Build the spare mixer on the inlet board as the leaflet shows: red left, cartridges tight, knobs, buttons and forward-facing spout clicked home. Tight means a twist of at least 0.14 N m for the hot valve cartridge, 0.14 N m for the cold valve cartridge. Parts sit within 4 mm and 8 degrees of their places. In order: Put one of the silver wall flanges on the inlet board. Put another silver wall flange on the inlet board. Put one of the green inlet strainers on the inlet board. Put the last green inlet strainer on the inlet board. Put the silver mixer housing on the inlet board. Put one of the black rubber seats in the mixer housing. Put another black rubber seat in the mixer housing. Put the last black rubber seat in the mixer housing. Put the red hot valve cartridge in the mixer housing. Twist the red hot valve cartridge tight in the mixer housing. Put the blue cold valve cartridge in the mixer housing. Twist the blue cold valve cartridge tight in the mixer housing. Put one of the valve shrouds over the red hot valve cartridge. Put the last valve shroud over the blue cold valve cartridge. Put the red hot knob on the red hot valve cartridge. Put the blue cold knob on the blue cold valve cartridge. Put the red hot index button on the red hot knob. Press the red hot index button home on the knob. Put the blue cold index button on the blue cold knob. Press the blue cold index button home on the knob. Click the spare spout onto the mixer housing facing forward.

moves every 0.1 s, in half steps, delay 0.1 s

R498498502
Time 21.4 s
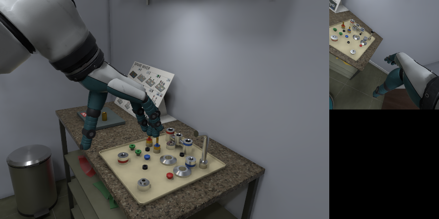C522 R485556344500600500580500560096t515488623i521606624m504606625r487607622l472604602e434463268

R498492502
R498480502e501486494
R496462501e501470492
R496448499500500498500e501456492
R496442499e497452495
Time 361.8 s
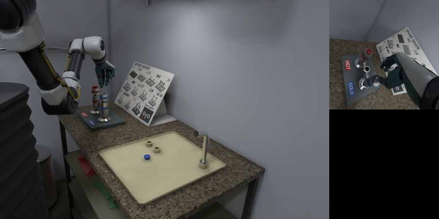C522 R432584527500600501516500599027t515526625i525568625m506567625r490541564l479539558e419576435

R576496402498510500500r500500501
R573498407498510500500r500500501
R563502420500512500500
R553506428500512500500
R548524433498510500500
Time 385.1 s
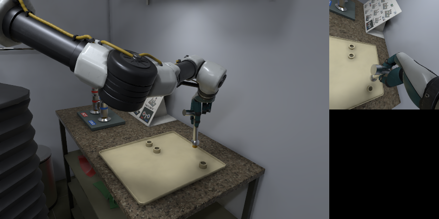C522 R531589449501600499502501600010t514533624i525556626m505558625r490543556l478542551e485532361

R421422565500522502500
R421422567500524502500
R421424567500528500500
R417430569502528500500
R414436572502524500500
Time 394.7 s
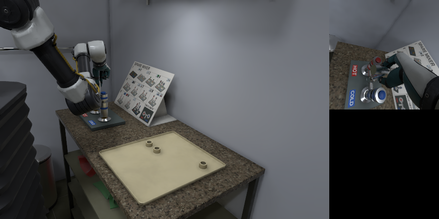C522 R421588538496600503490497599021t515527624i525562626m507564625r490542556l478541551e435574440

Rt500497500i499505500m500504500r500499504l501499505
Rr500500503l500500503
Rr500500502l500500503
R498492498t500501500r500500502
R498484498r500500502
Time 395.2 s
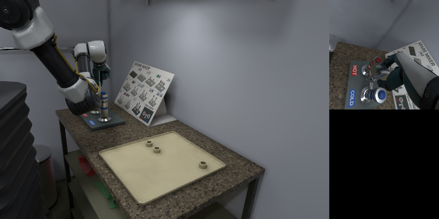C522 R421588538496600503490497599039t515520624i524573625m507574625r490540563l478540557e435574440

R498472498r500500502l501500501
R498462498r500500502
R498452498
R496444497l500499501
R498440498
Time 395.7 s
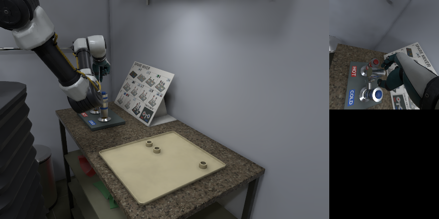C522 R422581538496600503490497599038t515520624i524573625m507574625r490540566l479540559e436572443

R498436498
R511430496
R530420493
R544422490t500487500i500512500m499512500
R547434488t500484500i500516500m499516500
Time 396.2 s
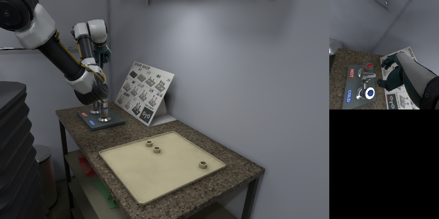C522 R426563537496600503490497599039t515520624i524574625m507574625r490540566l478539560e446562450

R539450489
R526464492
R513478494
hold
hold
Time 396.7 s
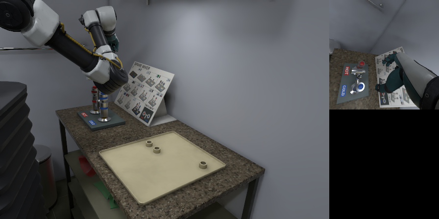C522 R434553535496600503490497599070t515505624i524589625m506589625r490540566l478539560e457554449

hold
hold
hold
hold
hold
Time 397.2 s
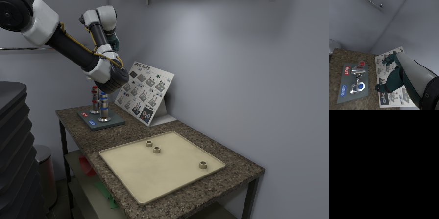C522 R434553535496600503490497599070t515505624i524589625m506589625r490540566l478539560e457554449

hold
hold
hold
hold
hold
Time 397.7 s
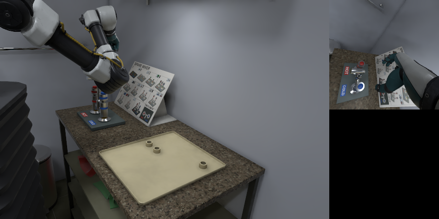C522 R434553535496600503490497599070t515505624i524589625m506589625r490540566l478539560e457554449

done
